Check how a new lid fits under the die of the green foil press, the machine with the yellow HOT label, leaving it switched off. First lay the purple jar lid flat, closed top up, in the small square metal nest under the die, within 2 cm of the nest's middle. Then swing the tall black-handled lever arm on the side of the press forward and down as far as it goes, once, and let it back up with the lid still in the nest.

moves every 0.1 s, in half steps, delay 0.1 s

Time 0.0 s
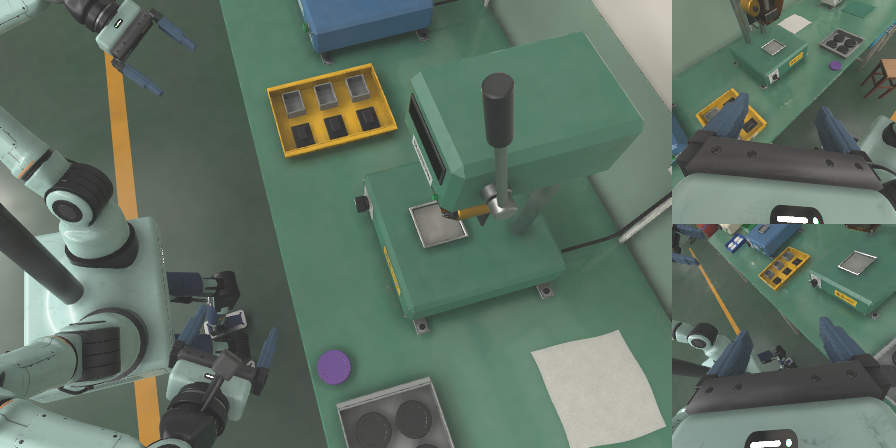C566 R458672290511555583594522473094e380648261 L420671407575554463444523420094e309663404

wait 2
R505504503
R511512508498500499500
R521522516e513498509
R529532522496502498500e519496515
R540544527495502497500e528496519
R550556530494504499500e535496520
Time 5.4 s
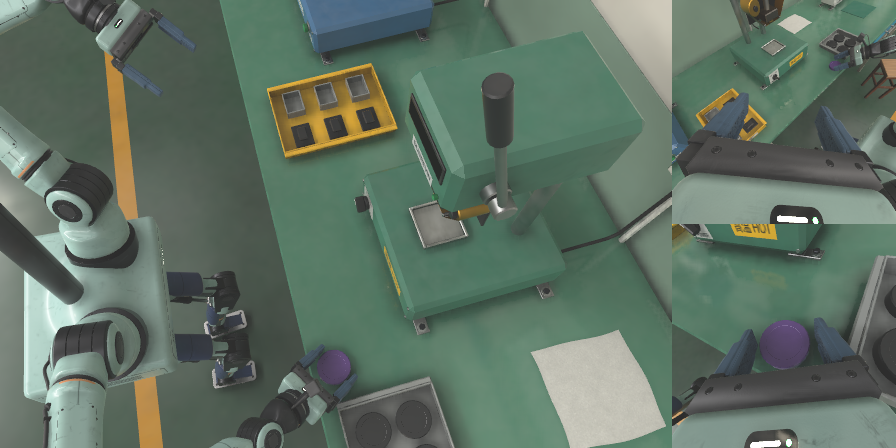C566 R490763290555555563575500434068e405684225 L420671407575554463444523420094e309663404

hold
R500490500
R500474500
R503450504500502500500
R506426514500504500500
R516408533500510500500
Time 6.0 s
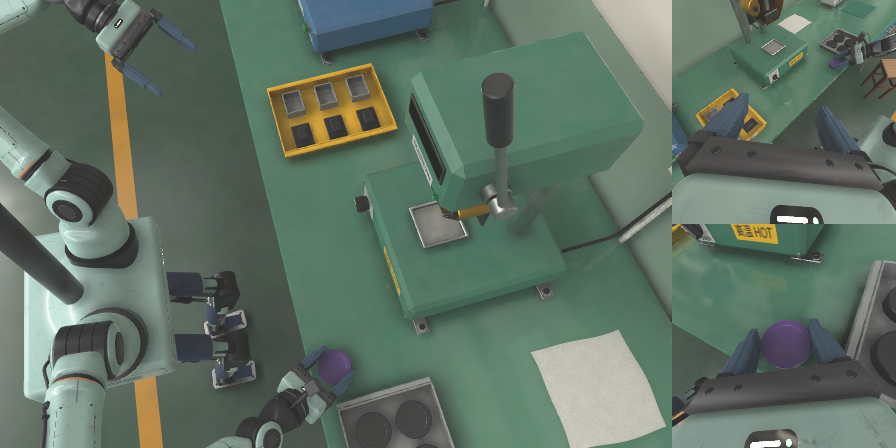C566 R490760290556555563575500434068e405681227 L420671407575554463444523420094e309663404

R526396554500516500500
R535394572500520500500
R540394584500524500500
R545402596501526498500
R549414605501528498500e538498527
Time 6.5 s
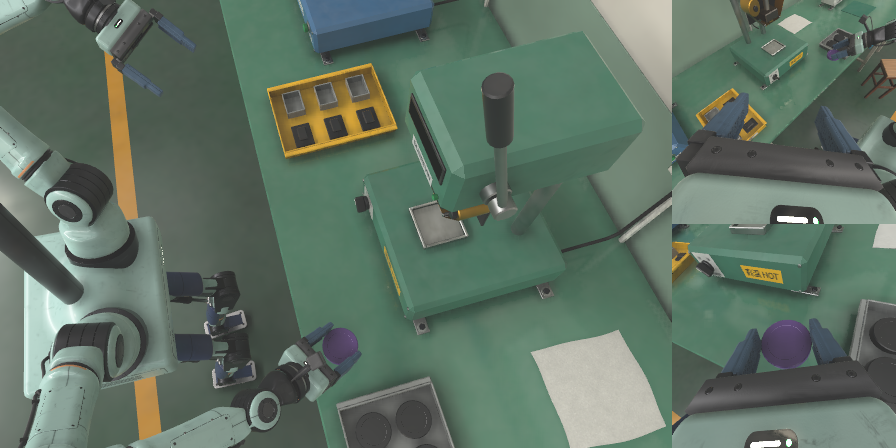C566 R495742299561555557568500427068e403668237 L420671407575554463444523420094e309663404

R554430614501530498500e565522518
R557446620500532500500
R559460625500532500500
R562472627500532500500
R561482629501532498500
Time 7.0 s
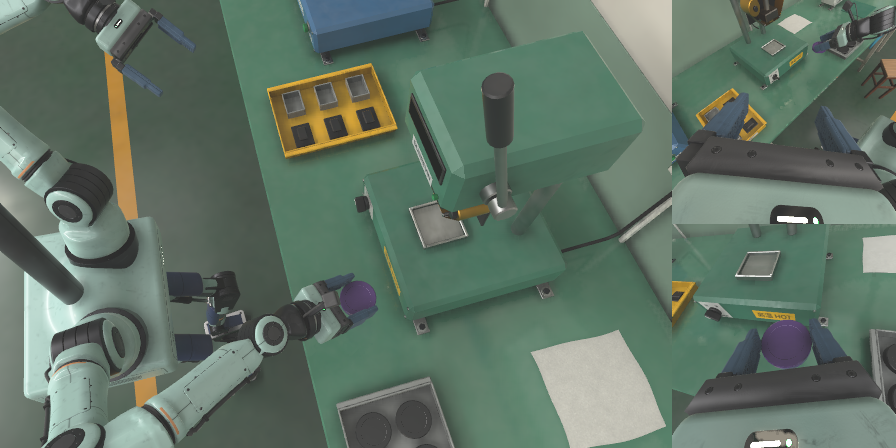C566 R504729319571555545553500415068e414669243 L420671407575554463444523420094e309663404

R561488629501532498500e630560593
R557494624501530498500
R553496615500528500500
R542500596498524499500
R531500575498518499500
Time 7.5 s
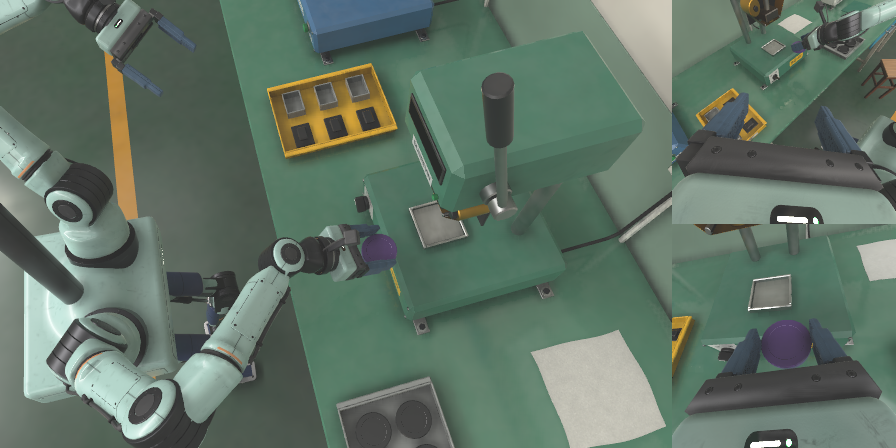C566 R516726344579554529534501406068e439681263 L420672407575554463444523420094e309663404

R522502550498512499500
R514500530
R508500515
hold
hold
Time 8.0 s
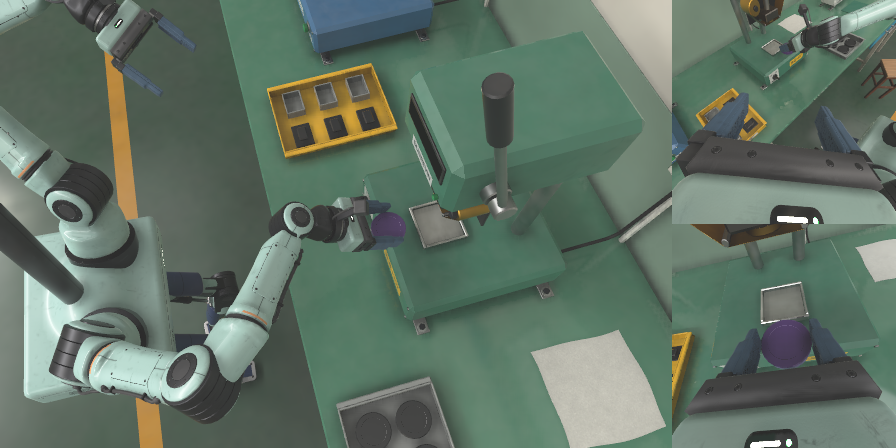C566 R520726352581554523528500404068e444684270 L420672407575554463444523420094e309663404

hold
hold
R515504506
R533506510
R559512517
R580516524500502500500
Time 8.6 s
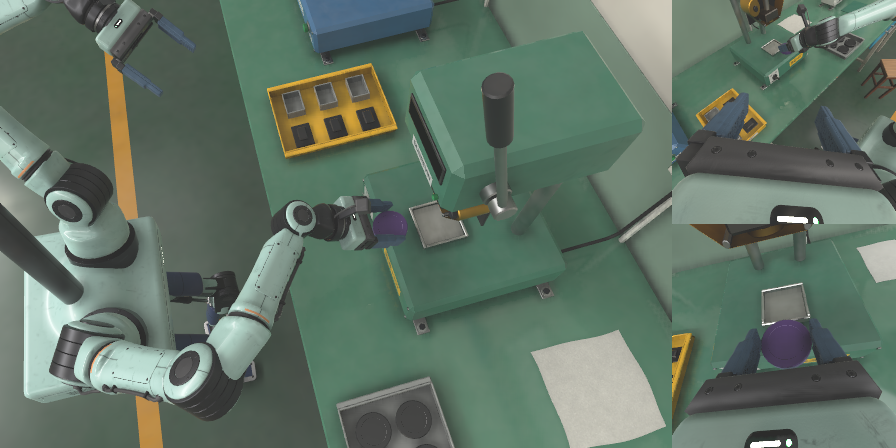C566 R522726354581554523528500404068e445686273 L420671407575554463444523420094e309663404

R597520526
R604520529
R599520527
R585520524
R565524518
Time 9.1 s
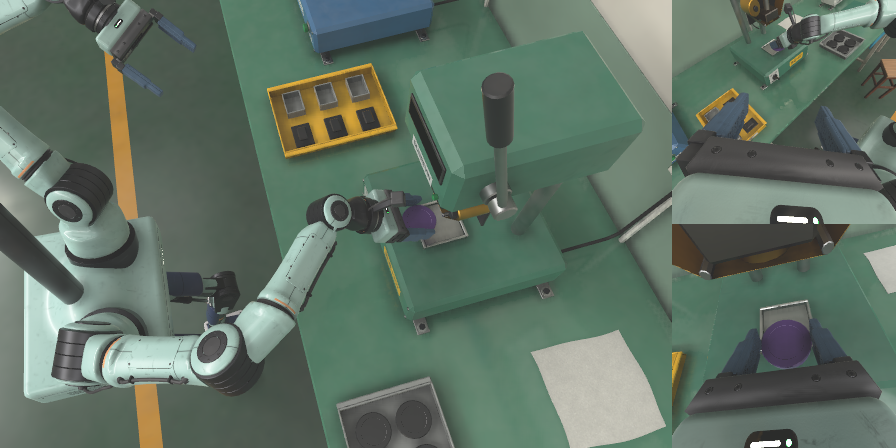C566 R540730359581555522527500404068e452695284 L420672407575554463444523420094e309663404

R545528512
R528532508
R514530503
R506522501
hold
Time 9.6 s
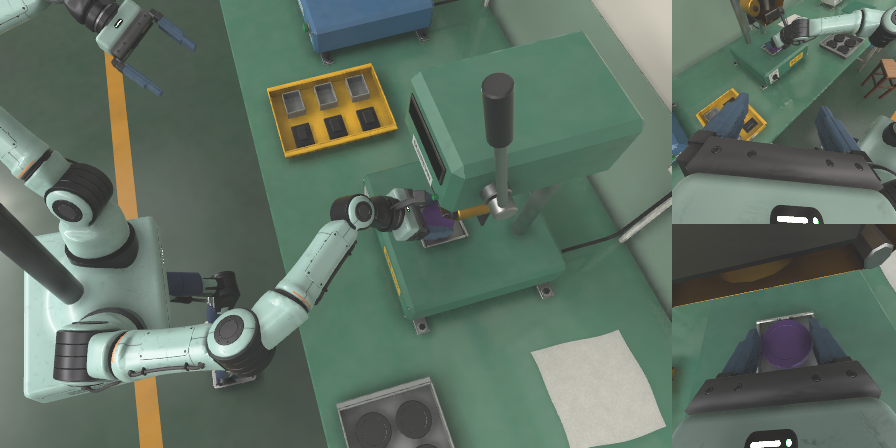C566 R547735361581554522527500404068e453700288 L420671407575554463444523420094e309663404

hold
hold
hold
R500502500502500501515
hold
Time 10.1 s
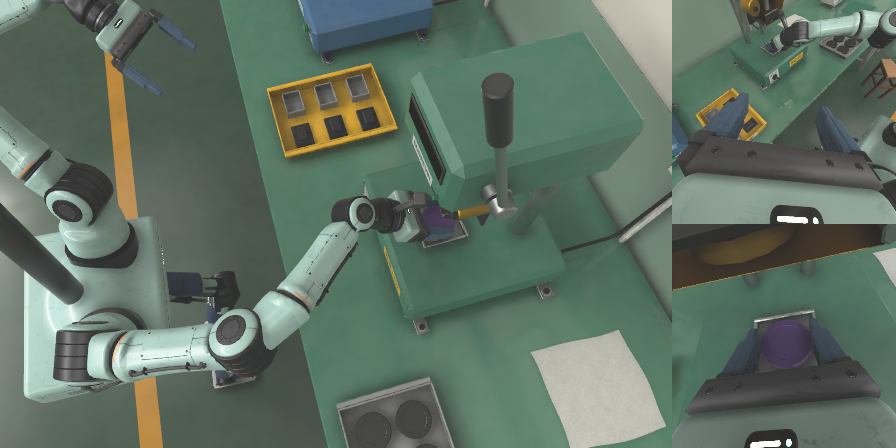C566 R547736361581554522527500404068e454701289 L420671407575554463444523420094e309663404

hold
R500500500500500500500
R497498501e501506498
R492484498
R479468496
R453456487500500496500
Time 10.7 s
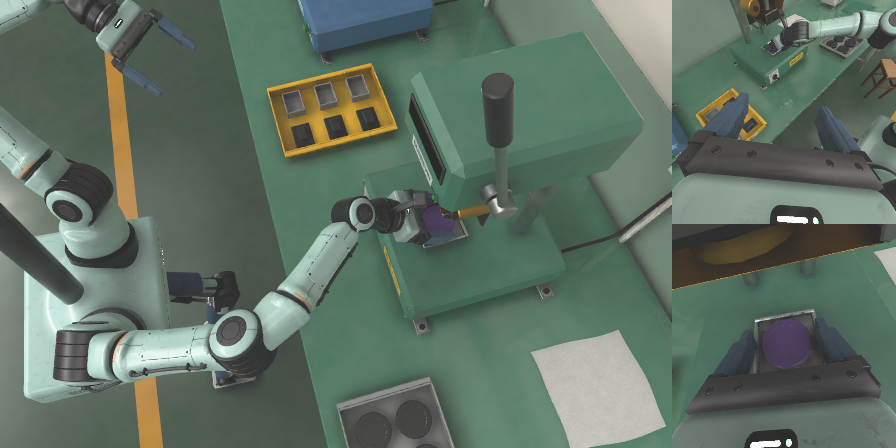C566 R547736361581555523527500404083e454701288 L420672407575554463444523420094e309663404

R421452479501500494500
R392454469503500490500
R374452461504500488481
R374438457505500487500e442416416
R384418451504500484500e432412422
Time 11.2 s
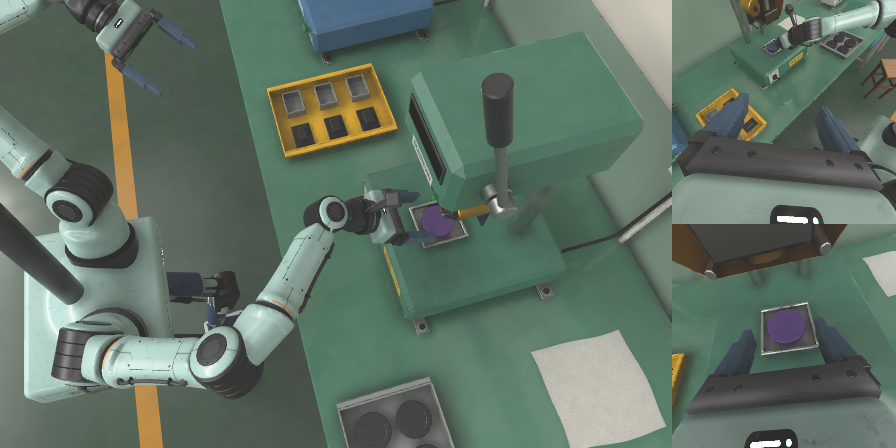C566 R531726356583550523527500404064e447688274 L420671407575554463444523420094e310663404

R411392449505500482500
R441372449504500479500
R470356450505500478500
R490348454505500478500
R503344454507500479500e426436477
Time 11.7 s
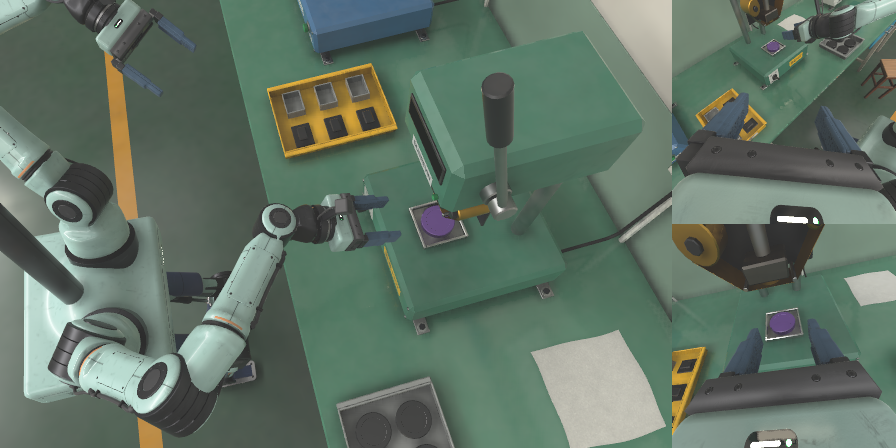C566 R517706347589538525527500404064e433672264 L420671407575554463444523420094e310663404

R508342455507500479500e431444482
R511342454507500479500
R511342454505500478500
R511342454505500478500
R511340456505500478500e448466500
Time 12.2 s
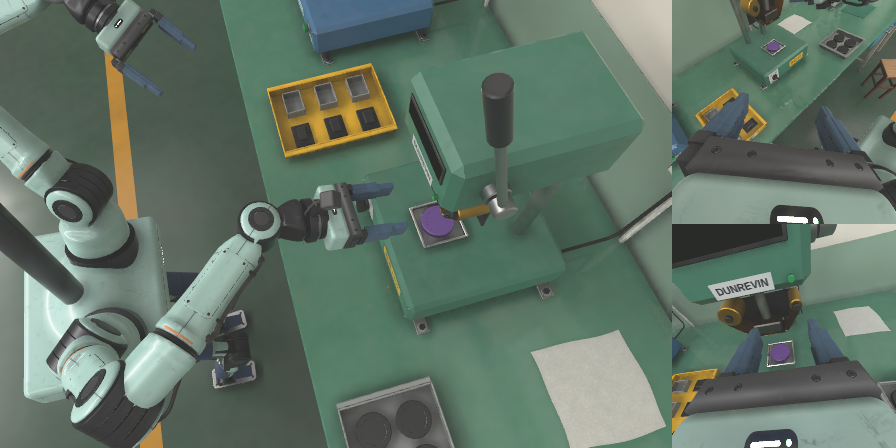C566 R519680339593526526527500404064e422664261 L420671407575554463444523420094e310663404

R510340455505500478500e459474501
R510340455507500479500
R511342454508500477500
R511342454508500477500
R511342454506500476500
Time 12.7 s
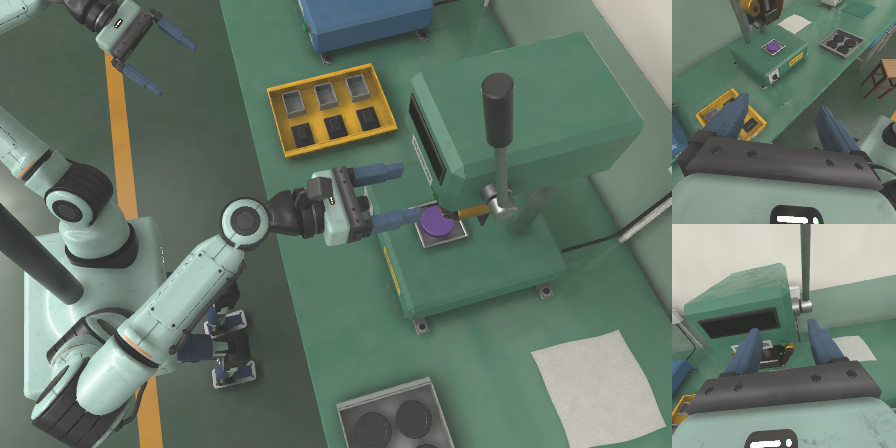C566 R521650331595513527527500404064e414659261 L420671407575554463444523420094e310663404

R511342454505502478500
R510354455506502480500
R508370459505502482500
R506396467504500484500
R506420476504500488500
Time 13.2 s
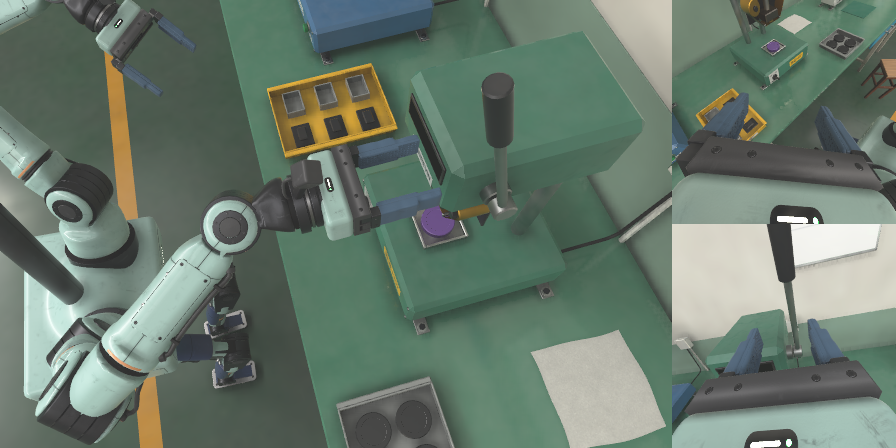C566 R522622322596499527527500404064e416659264 L420671407575554463444523420094e310663404

R504450484502500492500
hold
hold
hold
hold
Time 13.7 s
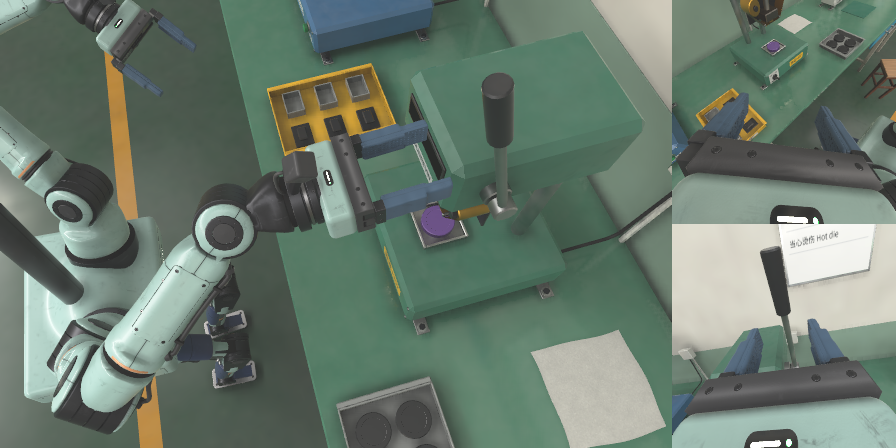C566 R523612319596493527527500404064e419659266 L420672407575554463444523420094e310663404

hold
R500496500 L500496500e501488489
R500482500e495476502 L500482500e508466468
R500460500e489452503 L502464501e514438451
R502440501501500498500e487432507 L504442500501500498500e522420440
R502424501e489420508 L504428500e526412441
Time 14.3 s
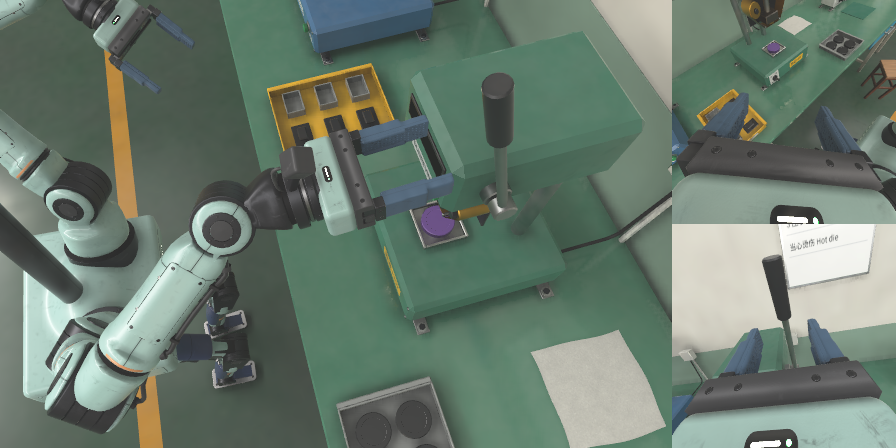C566 R523609319596493527527500404064e418657266 L420669407575554463444523420094e310660401

R504424502e487414504 L504428502e525414448
R503426499e483408502 L504430502e526420455
R501432498e474402502 L502436501e524424458
R500440500e461396509 L503440499e525430457
R501456503499500502500e438386533 L500452500e526438455
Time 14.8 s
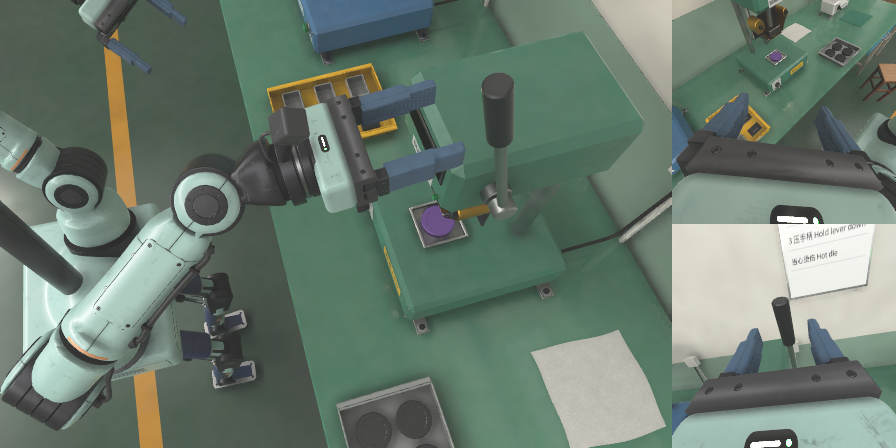C566 R523594319596492527527500404064e414638267 L420654407576554463444524420094e316642390

R501476503e432402548 L498470499499500502500e525452457
R504494502e447434542 L496486500e518470466
R503504499
hold
hold
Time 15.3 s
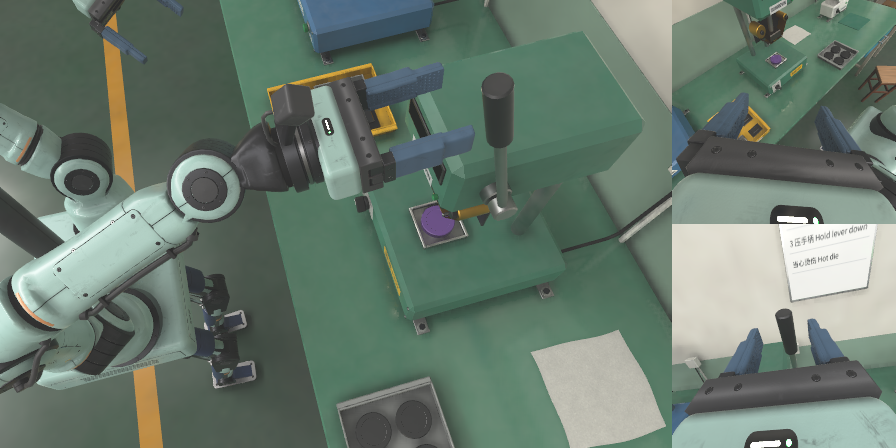C566 R524591320596493527527500404064e406625273 L421651408575554463444523420094e319636384

hold
hold
R519498507499500502497
R534494509500500500500
R557490512502500501497
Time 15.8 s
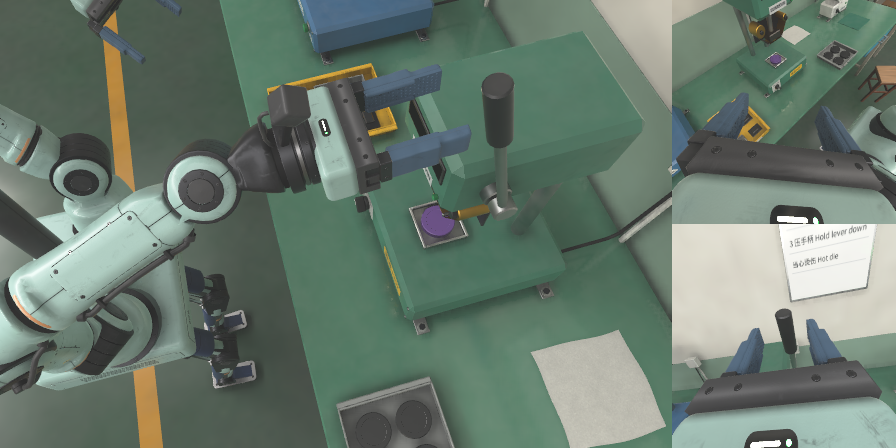C566 R524591320596493527527499404061e406625273 L420651408575554463444523420094e319636384

R580490515503500499500
R594492524503500499497
R597498530
R583498527498500499497
R563500522
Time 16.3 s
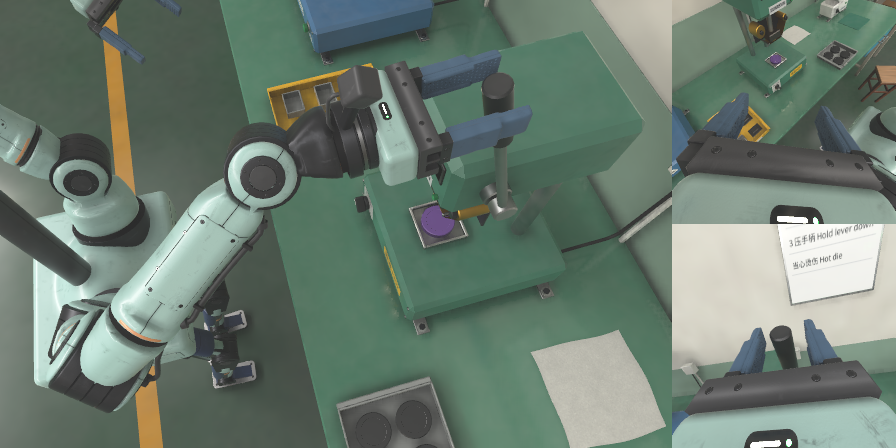C566 R538589323596493527527501404052e430636271 L420651407575554463444523420094e319636384

R541500512498500499497
R521500507
R510498503500502500496
hold
R500498500500500500497
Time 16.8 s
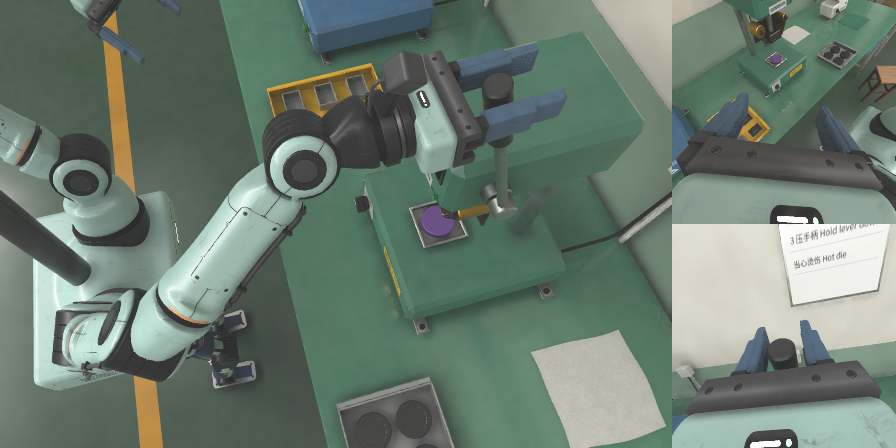C566 R545589325596493527527500404045e439641279 L420651407575554463444523420094e319636384

hold
R500500500500500500497
hold
R500500500500500500497
hold
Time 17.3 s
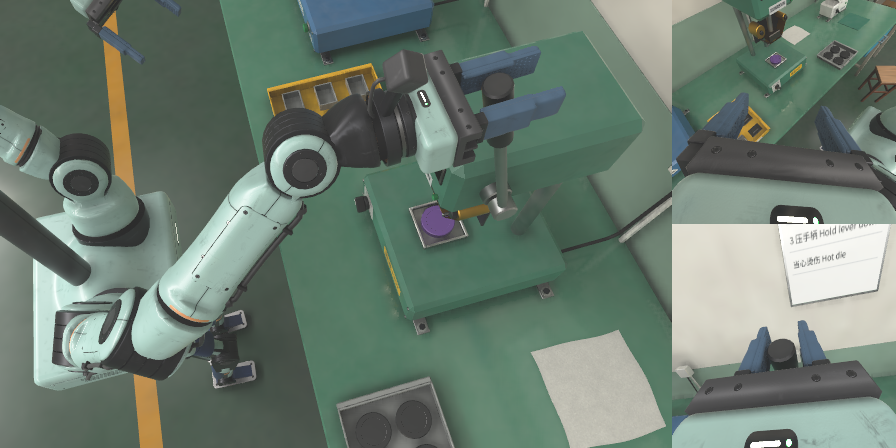C566 R545589325596493527527500404036e439641279 L420651407575554463444523420094e319636384

R500498500500500500497
hold
R500498500500500500497
hold
R499500497500500500497
R496500498
R483506493
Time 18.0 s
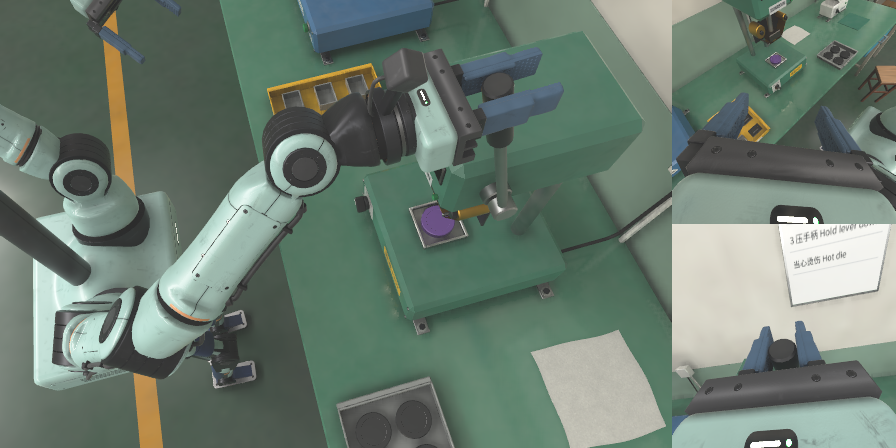C566 R545589325596493527527500404032e439641280 L420651407575554463444523420094e319636384

R464514488500500504500
R434528479498500508500
R413540473496500512500
R408548473496500512500
R415550476498500512500e358436478
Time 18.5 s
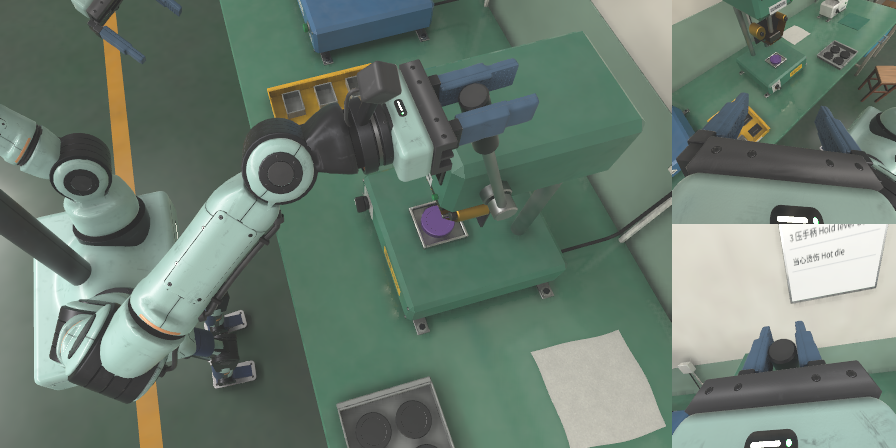C566 R538592324596495527527500404032e431637272 L420651408575554463444523420094e319636384

R427552480496500512500
R436554485495498513500e351436560
R436560485495500513500e358446573
R431568482497502514500
R425576479498502512500
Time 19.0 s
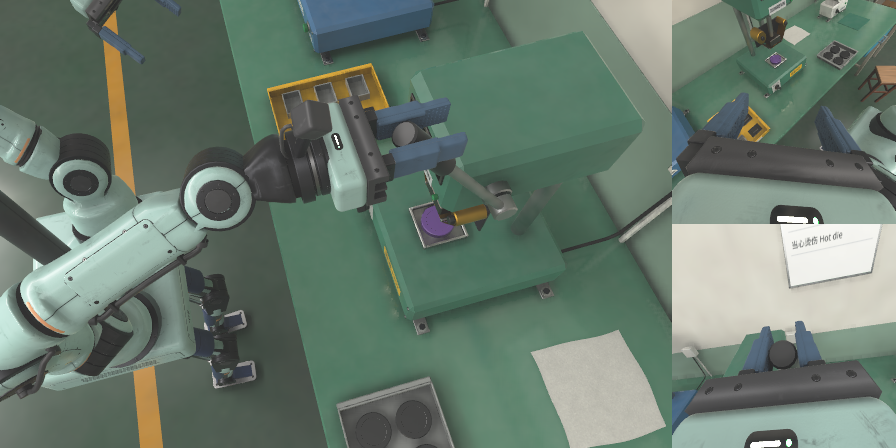C566 R524601320596502528528499404032e405625274 L420650407575554463444523420094e319636384

R420592476500502513500e385492503
R414610475499502515500e391502484
R412628474498502517500
R417640477497500519500
R425648479497500519500
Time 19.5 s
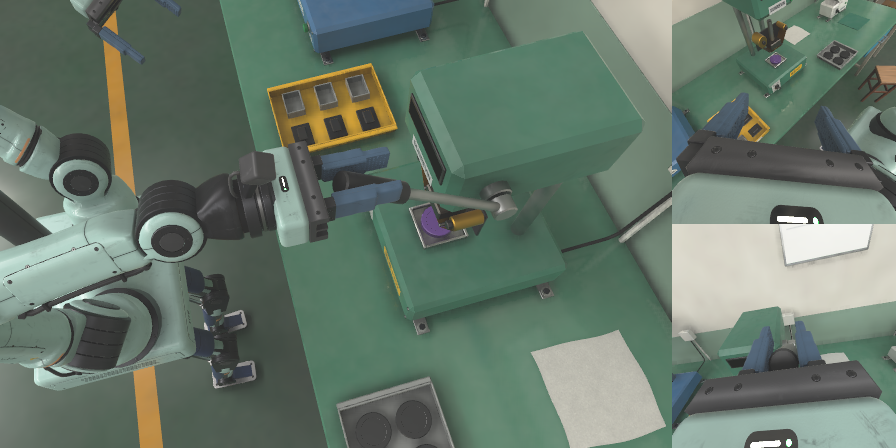C566 R509617316596510527527499404032e383623276 L420651407575554463444523420094e319636384

R435652482496500521500
R447656484496500521500
R457660487494500520500
R469662491495500518500
R479664493495500518500
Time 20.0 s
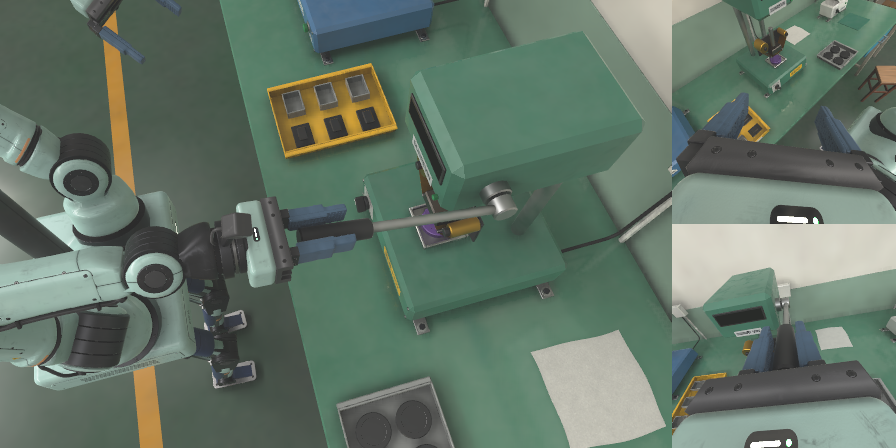C566 R498644312594521526527500404033e371624277 L420651407575554463444523420094e319636384

R488664496497500519500e528488559
R496658498495500518500e548486568
R503642499495500518500e559488560
R504620500496500516500e563492557
R504596500e556494549
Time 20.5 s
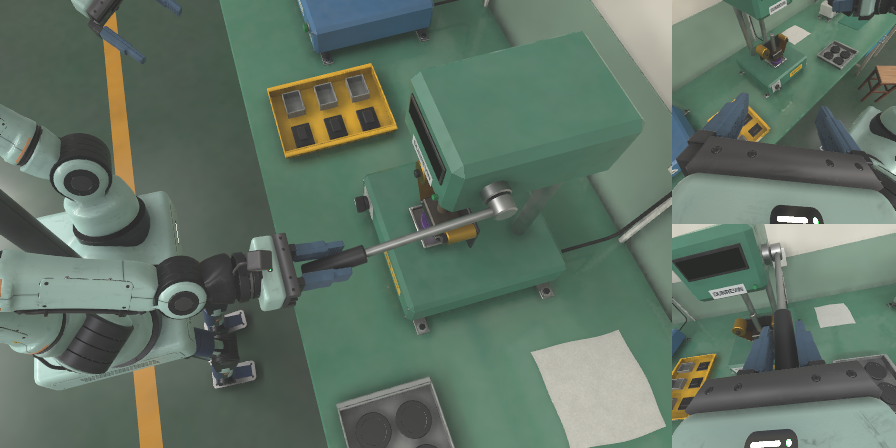C566 R497672312591531526527500404032e375622290 L420651407575554463444523420094e319636384

R504576500499500511500e549498537
R503562499498500508500
R503552499498500508500
R504542500
hold
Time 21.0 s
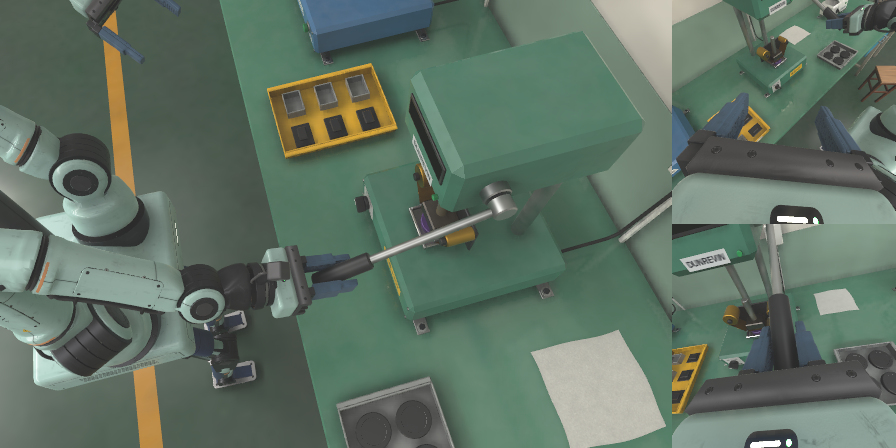C566 R499685312590537525527500404033e384621298 L420651407575554463444523420094e319636384

hold
hold
hold
R496492498500500500500
R490470497501500498500
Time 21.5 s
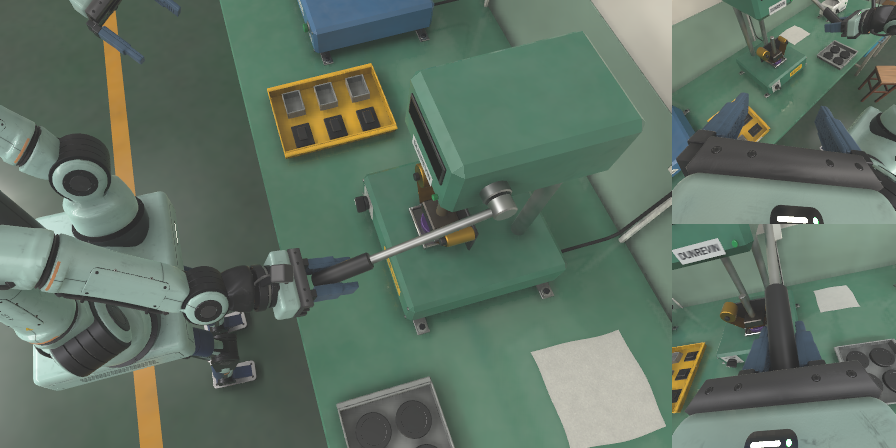C566 R499688313589538525526500404032e386621298 L420651407575554463444523420094e319636384

R485436494501500494500
R479402493504500488500
R480376494503500486500
R485358494504500484500
R493346496505500482500
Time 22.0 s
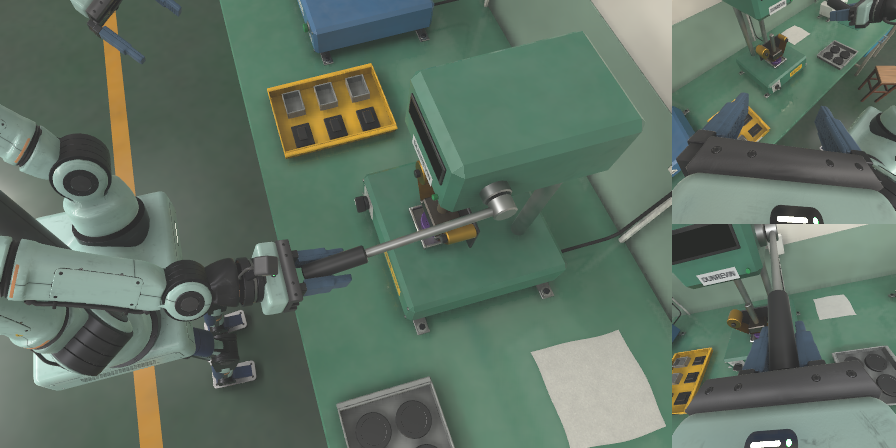C566 R496674312591534525526500404032e377622294 L420651407575554463444523420094e319636384

R502340501505500482500
R512338502506500480500
R522338505506500480500
R532338508506500480500
R540340510506500480500
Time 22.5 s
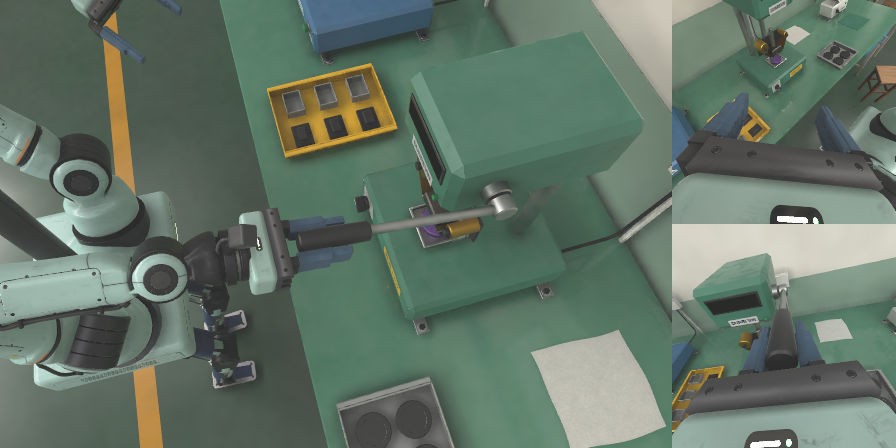C566 R499643313594523526526500403032e372624276 L420651408575554463444523420094e319636384

R552342513506498480500
R560346515506500480500
R569352518506500480500
R579358521506500480500
R589364524507500479497
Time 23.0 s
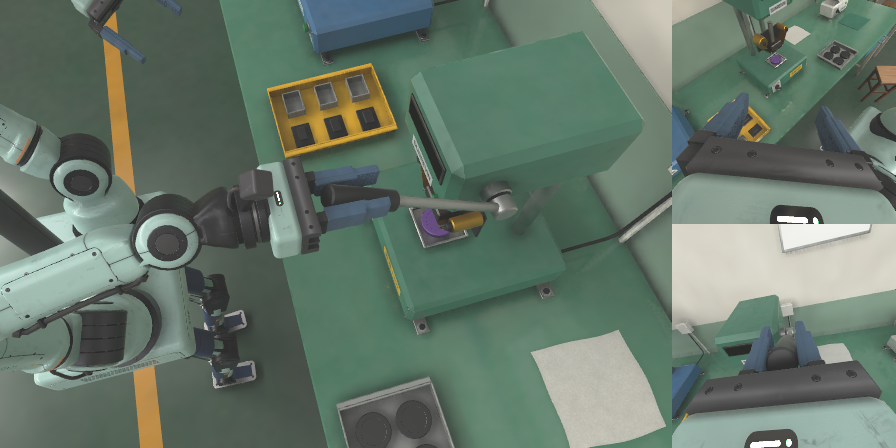C566 R511618316596513526526500404033e388624271 L420651407575554463444523420094e319636384

R601370528505498478500
R609380530508500477500
R613392530507500479500
R611406529507500479500
R603422527506500480500
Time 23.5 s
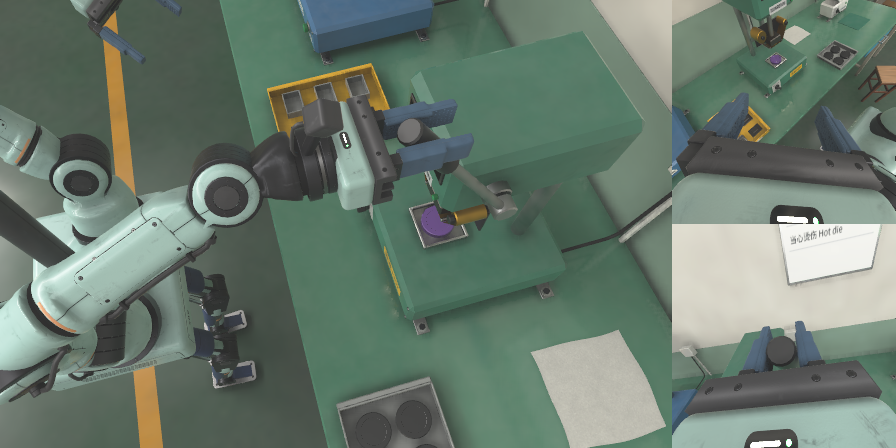C566 R529599321596502527527500404032e409627272 L420651407575554463444523420094e319636384

R586440522506500485500
R564456515504500488500
R538470509
hold
hold
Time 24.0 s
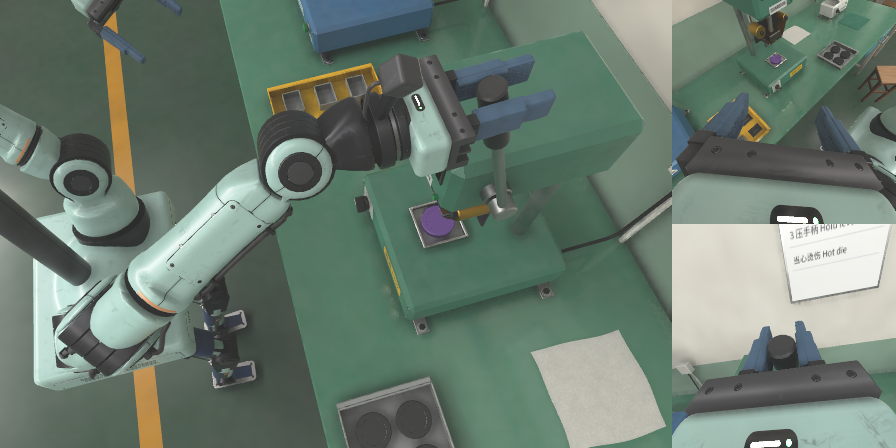C566 R545591325596495527527500404032e432636281 L420651408575554463444523420094e319636384

hold
hold
hold
R495490497502500496519
hold
hold
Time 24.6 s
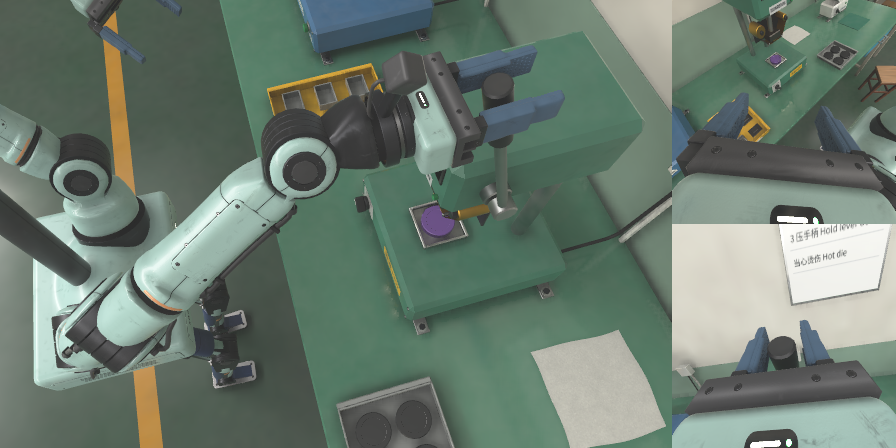C566 R544589325596493527527500404052e433636282 L420650407575554463444523420094e319636384

hold
R500502500500500500540
R487502495500500500540
R469502491500500500512
R445502485
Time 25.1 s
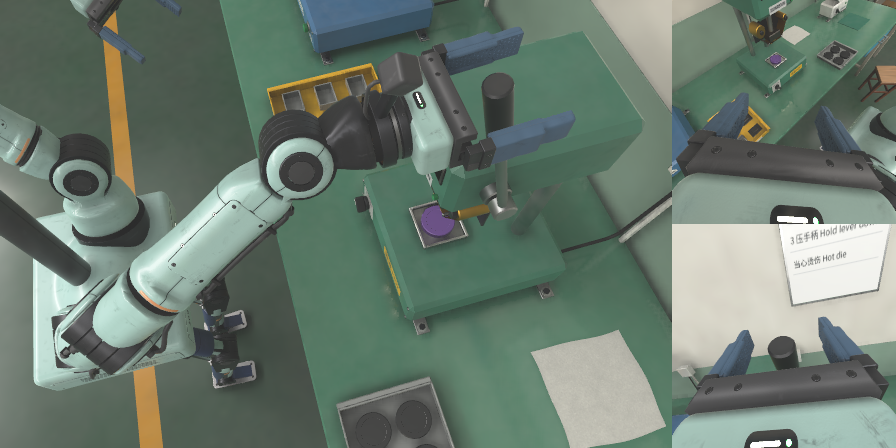C566 R544589325596493527527500404093e432635281 L420651407575554463444523420094e319636384

R425504479
R406508473
R393510471
R393510471
R403510474
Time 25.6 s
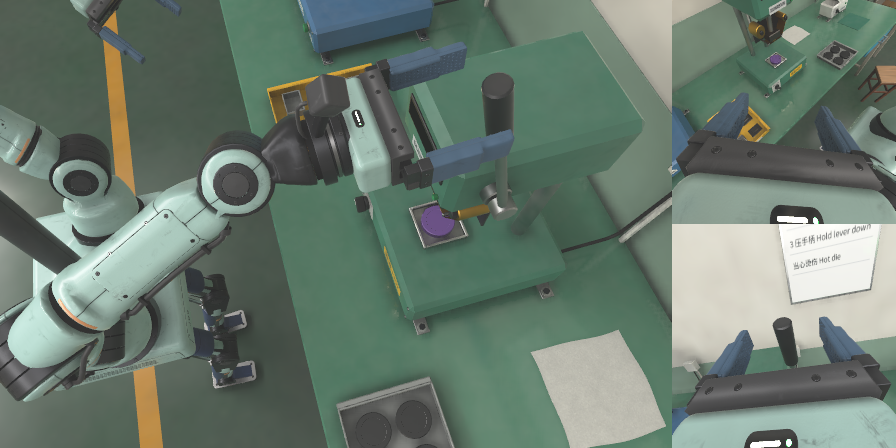C566 R529590321596492527527500404093e416629274 L420651407575554463444523420094e319636384

R423508480
R442506486
R464504490
hold
hold
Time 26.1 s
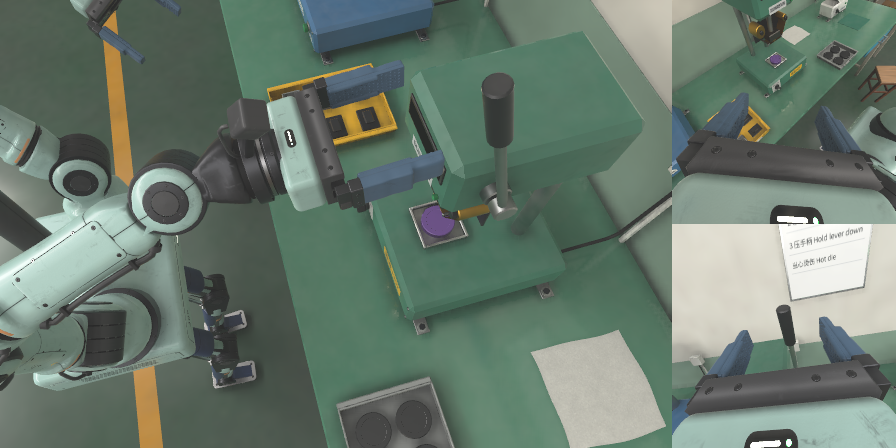C566 R516591317596493527527500404093e397624271 L420651407575554463444523420094e319636384

hold
hold
hold
hold
hold
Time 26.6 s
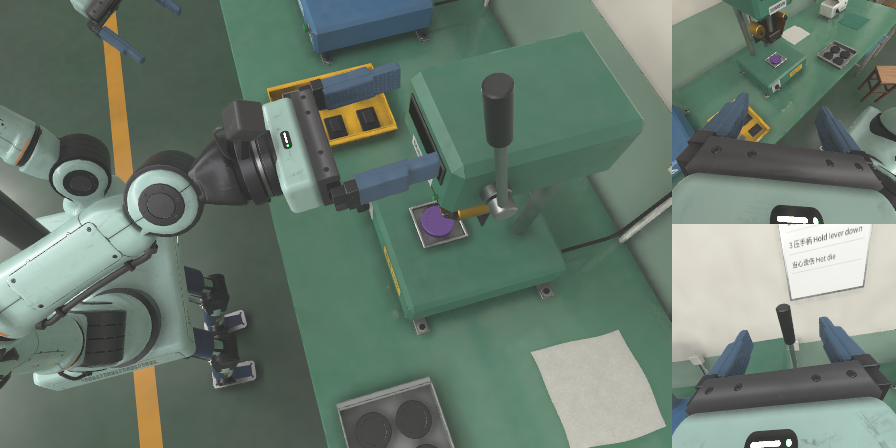C566 R515591317596493527527500404093e396624271 L420651407575554463444523420094e319636384

hold
hold
hold
